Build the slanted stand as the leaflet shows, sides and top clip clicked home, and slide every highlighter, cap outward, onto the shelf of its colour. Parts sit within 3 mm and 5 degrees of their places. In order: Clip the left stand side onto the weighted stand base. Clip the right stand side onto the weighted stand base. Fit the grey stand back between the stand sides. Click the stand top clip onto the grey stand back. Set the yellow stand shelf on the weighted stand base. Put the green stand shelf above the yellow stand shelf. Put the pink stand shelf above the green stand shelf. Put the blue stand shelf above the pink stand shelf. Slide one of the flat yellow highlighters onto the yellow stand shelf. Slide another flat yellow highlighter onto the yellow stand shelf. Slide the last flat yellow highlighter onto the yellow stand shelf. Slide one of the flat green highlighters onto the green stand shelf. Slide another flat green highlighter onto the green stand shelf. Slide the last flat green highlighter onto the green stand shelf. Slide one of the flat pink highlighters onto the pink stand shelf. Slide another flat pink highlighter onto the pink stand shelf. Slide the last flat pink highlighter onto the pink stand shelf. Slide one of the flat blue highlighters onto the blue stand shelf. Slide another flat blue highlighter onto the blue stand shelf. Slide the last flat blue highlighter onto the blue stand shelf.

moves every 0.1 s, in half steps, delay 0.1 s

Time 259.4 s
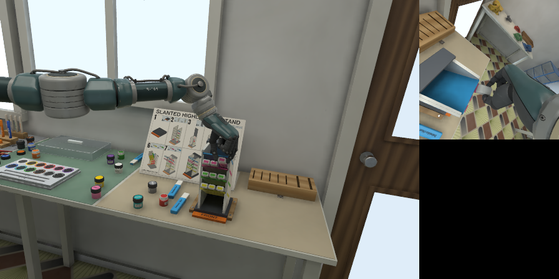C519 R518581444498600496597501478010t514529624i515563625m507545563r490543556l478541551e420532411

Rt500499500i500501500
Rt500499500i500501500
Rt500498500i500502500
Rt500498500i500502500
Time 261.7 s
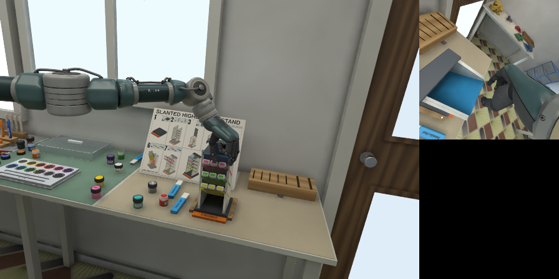C519 R518582445498600496597501478020t515523624i515571626m506543574r490541566l478539559e420533410

R461468454503498497500t500499500i500501500
R435474469506498496500e477538409
R416482487507498494500e471552413
R402498513510498493500e469546423
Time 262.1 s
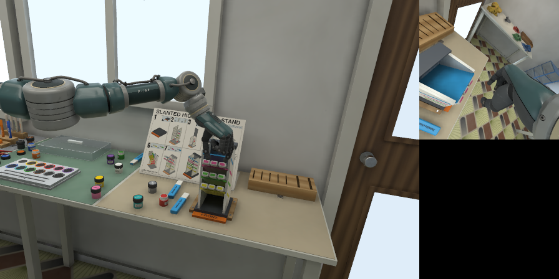C519 R509576438501600500598499478022t515521624i515573625m506543574r490541566l478539559e415541390

R391514537510500493500e471536439
R389526553509500495500
R393532564509498495500
R398538571508500497500
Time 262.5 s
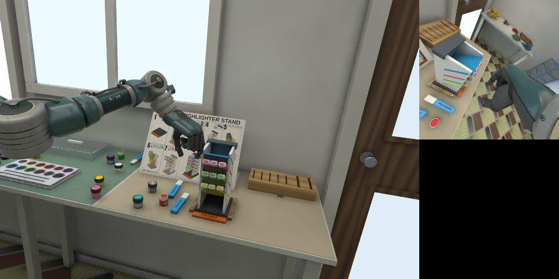C519 R489578444507600506598495479022t515521624i515573625m506543574r490541566l478539559e410546381

R403540575508500497500e501502503
R406542578508500497500e508502517
R408540579507500499500
R410540583507500499500
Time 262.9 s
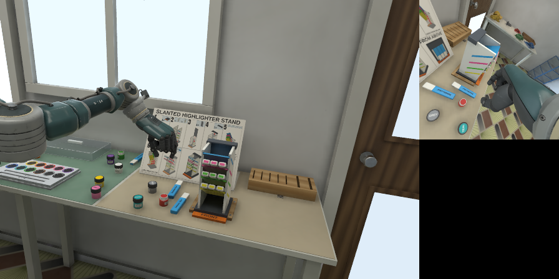C519 R468587460510599512597492478022t515521624i515573625m506543574r490541566l478539559e410547380

R414540584507498499500
R420540587507498499500
R423538588507500499500
R424538591509502500500
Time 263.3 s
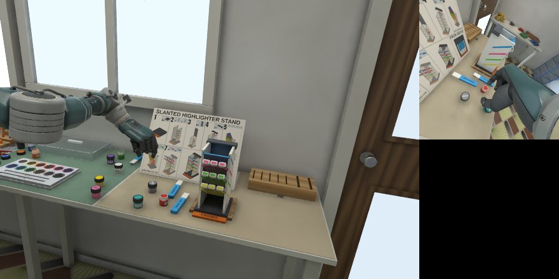C519 R448597480512598518597492478022t515521624i515573625m506543574r490541566l478539559e417539396

R427536594509502500500
R431536596507500499500
R434536598506500501500
R442534601508500501500e495504618
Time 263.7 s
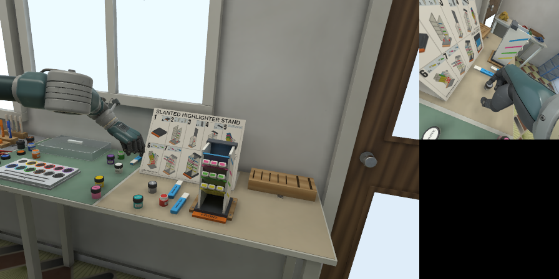C519 R435604498513597523597493477022t515521624i515573625m506543574r490541566l478539559e420532416

R446530605510500502500e486512610
R454530607510502502500
R464524611510502502500
R477528606512500503500
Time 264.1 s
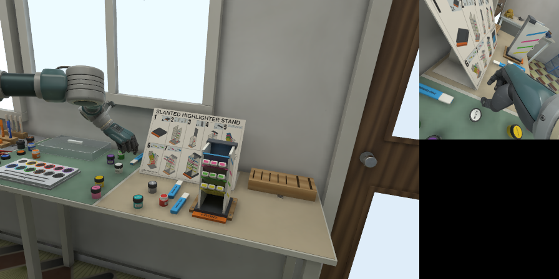C519 R422613524511595529597496476022t515521624i515573625m506543574r490541566l478539559e415534448

R492532597512500503500
R504536565508500501500e472524558
R508538532506500501500e482518529
R505524509
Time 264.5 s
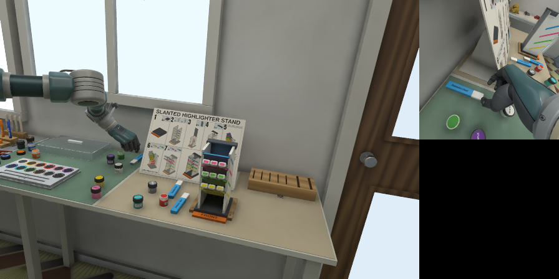C519 R421621543510593535597499476022t515521624i515573625m506543574r490541566l478539559e410538460

R502508501
hold
hold
hold
